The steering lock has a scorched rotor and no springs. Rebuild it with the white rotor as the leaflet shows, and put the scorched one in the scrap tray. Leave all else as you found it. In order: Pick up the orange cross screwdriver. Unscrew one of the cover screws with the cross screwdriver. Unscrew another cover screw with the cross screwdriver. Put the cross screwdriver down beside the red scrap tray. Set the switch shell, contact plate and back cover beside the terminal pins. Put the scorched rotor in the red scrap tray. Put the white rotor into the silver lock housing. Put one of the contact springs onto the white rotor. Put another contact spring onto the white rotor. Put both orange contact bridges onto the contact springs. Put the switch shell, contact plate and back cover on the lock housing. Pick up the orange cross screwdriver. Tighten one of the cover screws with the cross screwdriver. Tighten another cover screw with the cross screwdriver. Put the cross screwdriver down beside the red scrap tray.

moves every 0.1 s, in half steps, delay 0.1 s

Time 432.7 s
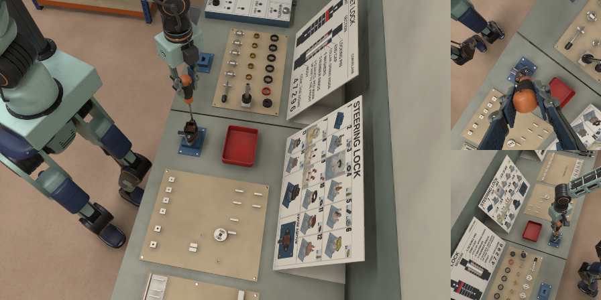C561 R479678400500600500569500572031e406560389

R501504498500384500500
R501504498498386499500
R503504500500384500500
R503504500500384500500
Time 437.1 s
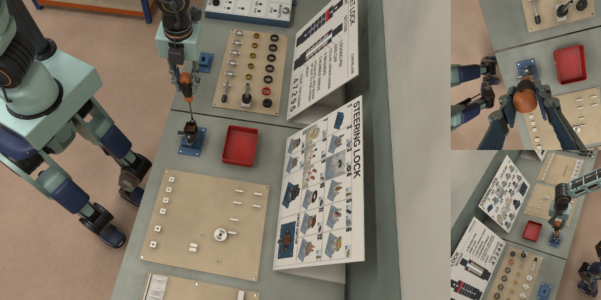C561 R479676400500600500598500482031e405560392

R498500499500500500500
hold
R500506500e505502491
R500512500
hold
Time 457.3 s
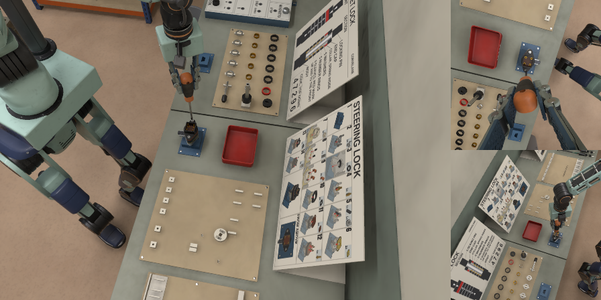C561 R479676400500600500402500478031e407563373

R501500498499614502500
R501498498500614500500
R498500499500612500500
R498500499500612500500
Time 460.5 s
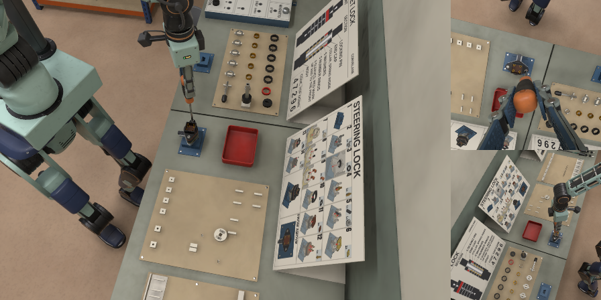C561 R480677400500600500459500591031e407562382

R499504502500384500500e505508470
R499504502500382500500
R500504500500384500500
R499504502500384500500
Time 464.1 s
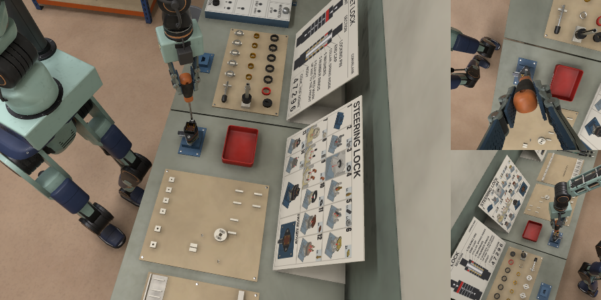C561 R479676399500600500598500521031e405560388

R500506500498566499500
R500512500500524500500
R500510500
hold
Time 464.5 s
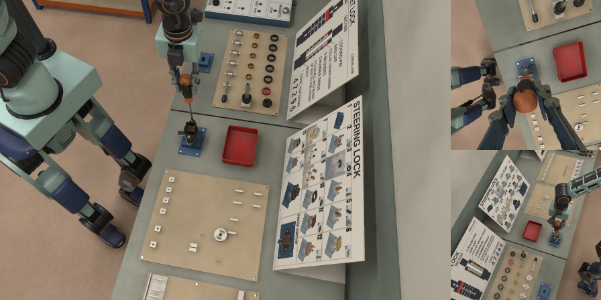C561 R479677400500600500598500480031e405560390

hold
R501504498500454500500e503504487
R501504498500406500500
R503504497500390500500
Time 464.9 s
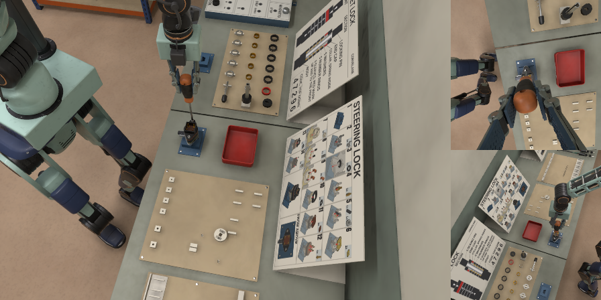C561 R479677400500600500600500503031e406560389

R501504498500388500500
R501504498500390500500
R502504501500388500500
R502504501498388499500
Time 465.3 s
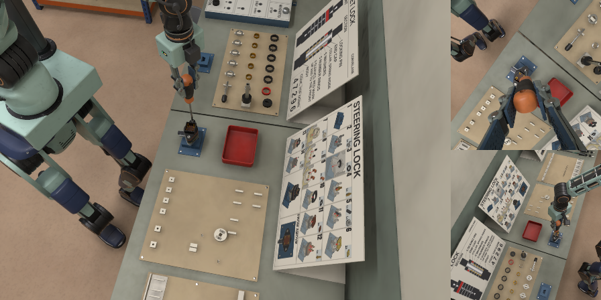C561 R480677399500600500566500575031e406561386

R502504501498388499500
R502504501500388500500
R502504501500388500500e507506474
R502504501500388500500
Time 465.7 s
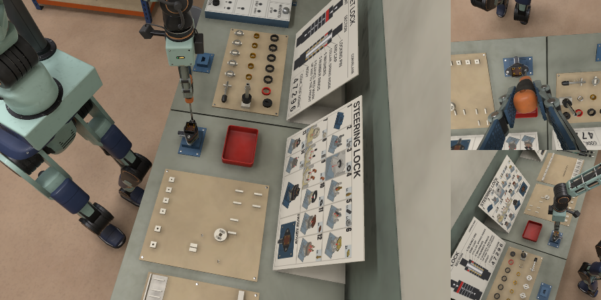C561 R480677400500600500488500599031e407561383

R500504500500388500500
R499504502500388500500
R499504502500388500500
R499504502500388500500
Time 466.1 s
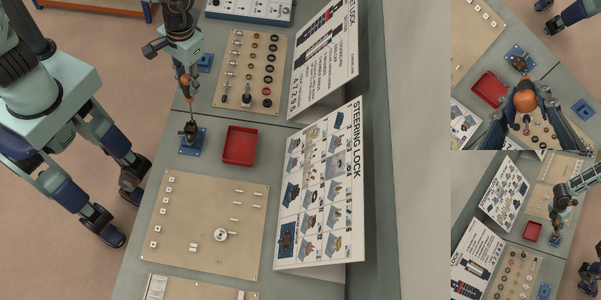C561 R480677400500600500419500558031e408563378

R499504502500386500500
R497504500500388500500e506514460
R497504500500396500500
R498502499500436500500
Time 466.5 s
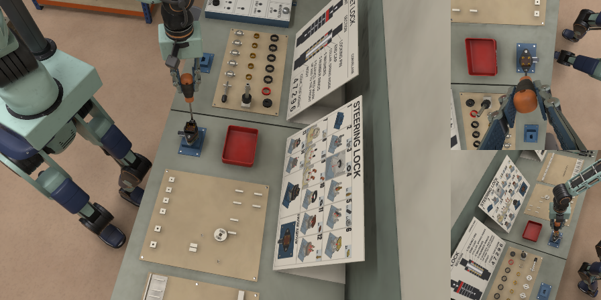C561 R479677401500600500402500480031e409565371

R500504500500474500500
hold
hold
R500490500500506500500
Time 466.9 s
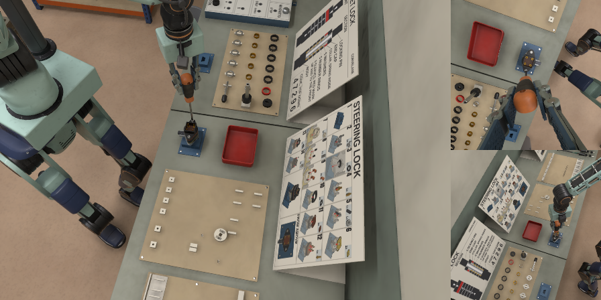C561 R479677401500600500408500461031e409566368

R500478500500520500500
R500476497500544500500
R501482493500570500500
R502488489500588500500
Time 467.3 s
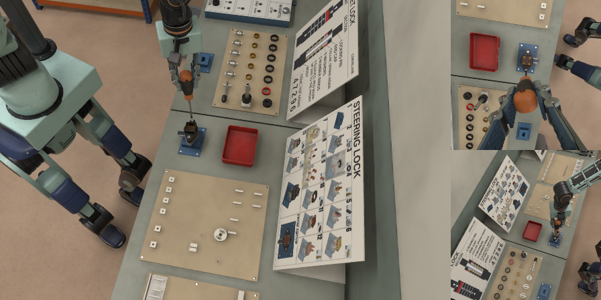C561 R479673400500600500401500485031e407564371

R500490484500600500500
R499492483500604500500
R499494483500604500500
R497496482500604500500
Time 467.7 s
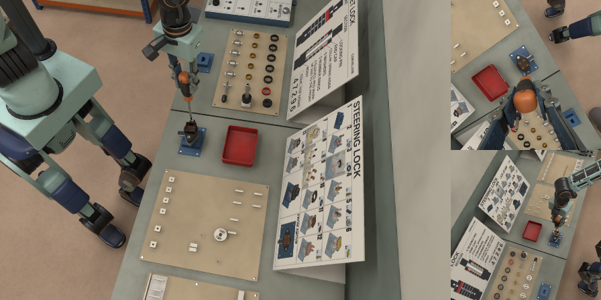C561 R479671397500600500417500556031e404561378

R497498482499604502500
R497500482499604502500
R499500480500604500500
R496500480500602500500
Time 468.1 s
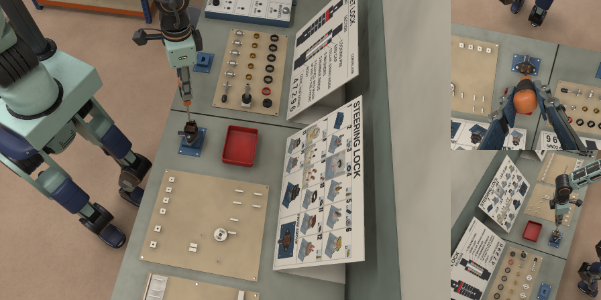C561 R479671393500600500483500599031e402560382

R494502482500604500500
R496506483500606500500
R496506483500604500500
R496506483500604500500e500498500
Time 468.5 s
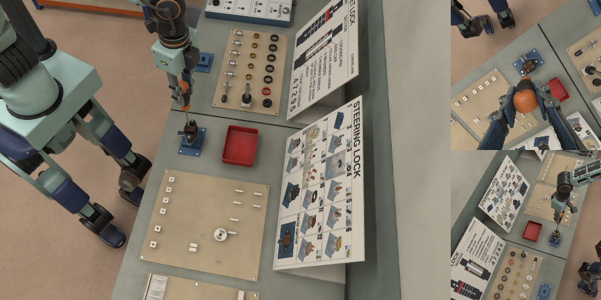C561 R478672389500600500559500581031e401560384

R496508486498604499500e501500498
R498512487500602500500
R498512490500598500500
R497510495500578500500
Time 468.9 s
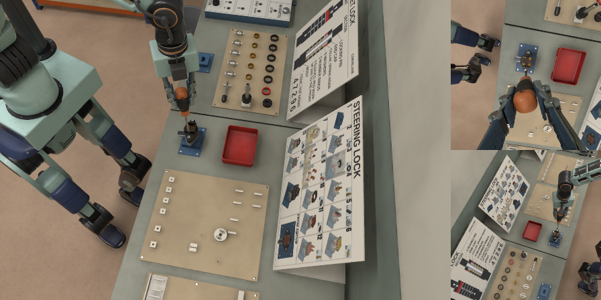C561 R477674386500600500599500516031e401559384

R497508497500554500500
R498504499500530500500
hold
hold
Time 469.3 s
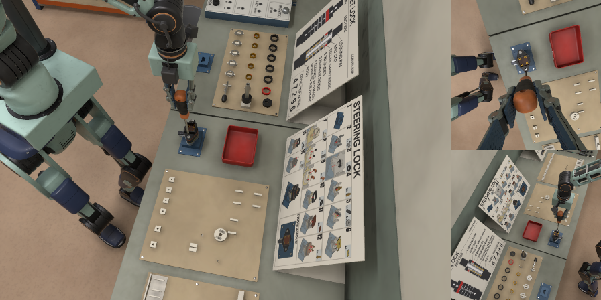C561 R477675385500600500598500481031e402560385

R500506500
R500512500
R500514500
R500512500
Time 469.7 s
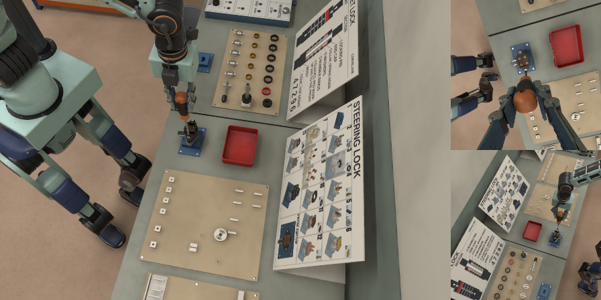C561 R477677385500600500598500482031e403560385

R500508500
hold
hold
R500504500498454499500
R502504501498406499500
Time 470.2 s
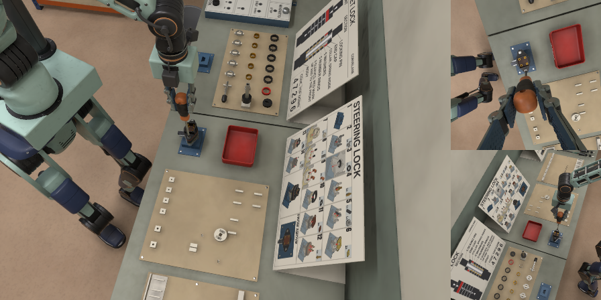C561 R477678385500600500598500482031e403560384

R503504500500388500500
R503504500500386500500
R502504501500386500500
R502504501500386500500
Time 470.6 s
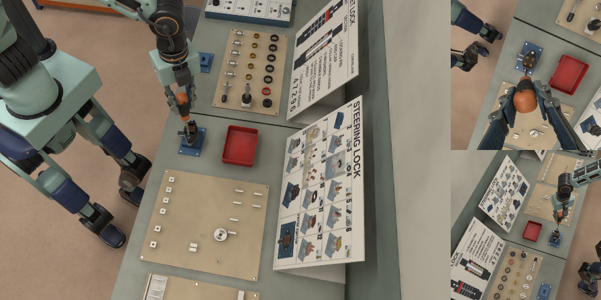C561 R477678385500600500584500554031e404560382

R502504501500388500500e503504476
R502504501500386500500
R500504500500388500500
R502504501500388500500
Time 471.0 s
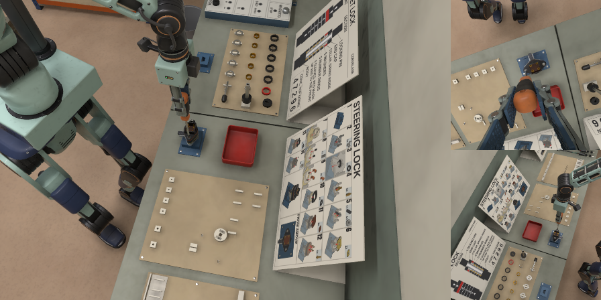C561 R478678385500600499514501599031e404561378

R500504503500386500500
R499504502500386500500
R499504502500386500500
R499504502500386500500e502512462
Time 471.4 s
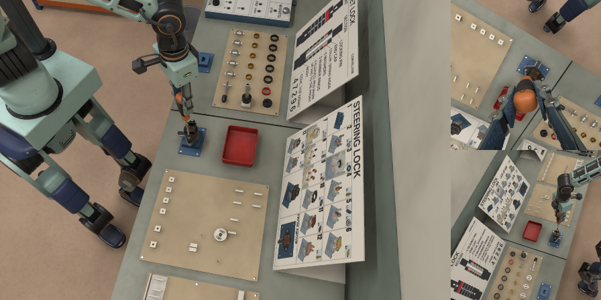C561 R477678386500600499435501576031e404562374

R499504502500384500500
R498504499502386501500
R498504499502388501500
R497502500500388500500
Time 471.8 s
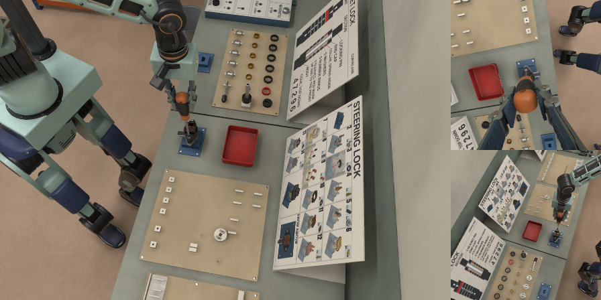C561 R477678386500600500400500501031e404564366

R497502500500386500500
R498502499500386500500
R498502499502386501500e510538434
R498502499500396500500
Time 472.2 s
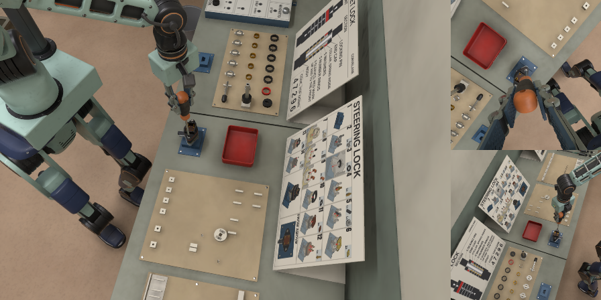C561 R477678386500600499433500425031e404569356

R498496499500434500500
R498490499
R500490500
R500496500500508500500
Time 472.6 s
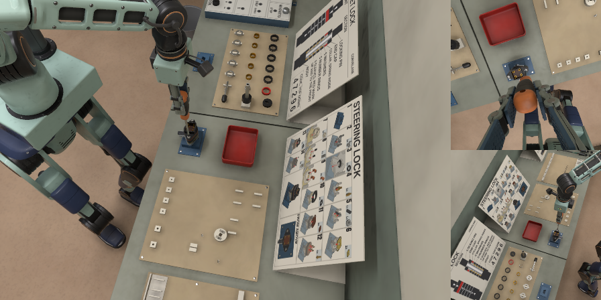C561 R477677386500600500478500403031e405574348

R502500501500548500500
R502500501500590500500
R502498501500610500500
R502498501500614500500
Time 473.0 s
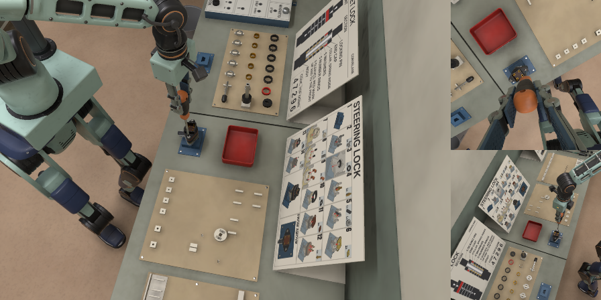C561 R477676386500600500445500417031e404570354

R503498500500612500500
R503498500500614500500
R501500498500614500500
R501500498500616500500
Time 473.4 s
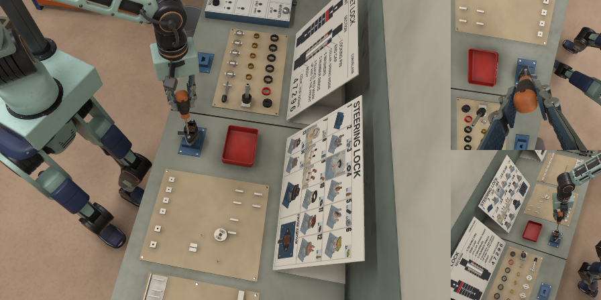C561 R477676386500600500401500487031e403564366

R501500498499614502500e501492530
R501500498499614502500
R501500498500614500500
R501498498500614500500
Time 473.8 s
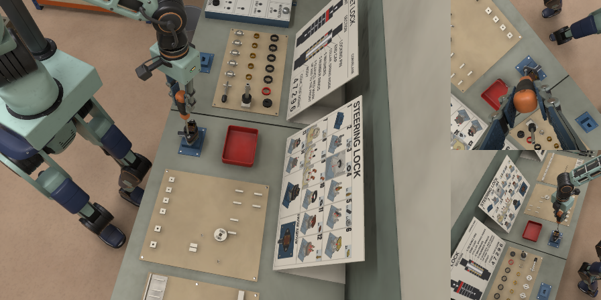C561 R477676386500600500427500568031e403562373

R498498499500614500500
R498500499500614500500
R498500499500614500500
R498500499500616500500
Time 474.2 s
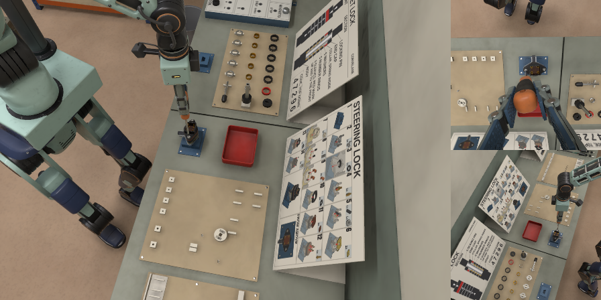C561 R478676385500600500504500600031e403561379

R498500499500614500500
R498500499500614500500
R498500499500614500500e499498507
R498500499500614500500
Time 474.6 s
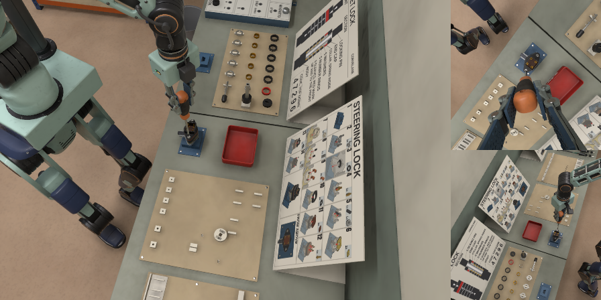C561 R477676385500600500579500561031e403560383

R498500499500616500500
R499498502500606500500
R499498502500566500500
R500500500500522500500
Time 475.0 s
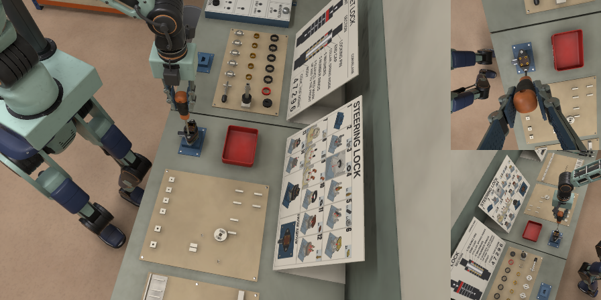C561 R477676385500600500598500481031e402560385

R500500500
hold
hold
R500506500
R500514500
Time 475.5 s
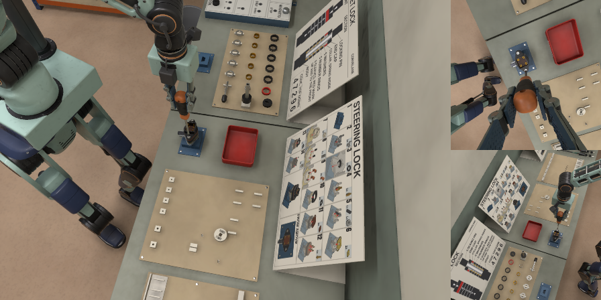C561 R477676385500600500596500471031e402560385

hold
hold
R500504500500452500500
R501504498500404500500
